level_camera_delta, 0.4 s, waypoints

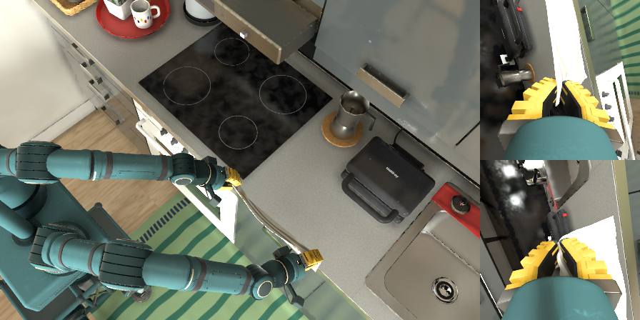R 241 1146 278, 84 37 39, -33 93 -16, 0. L 17 1148 503, 70 71 13, -70 71 -13, 0. Camera 2226, 3 89 45, 100 -3 0

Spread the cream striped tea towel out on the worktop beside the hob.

R530503529500504500500 L529503529503498488499
